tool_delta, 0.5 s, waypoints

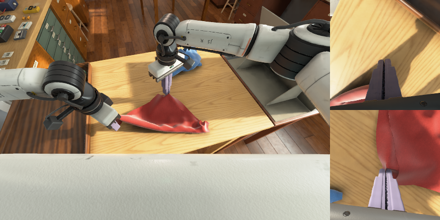R 6 444 356, 0 100 0, -75 0 -67, 2. L -190 447 186, 3 100 4, -84 0 54, 2. Base. Head 0 60. Camera 505, 0 87 50, 100 0 0

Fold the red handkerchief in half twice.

R501500491499499502499 L499502493500499500498 B500500500
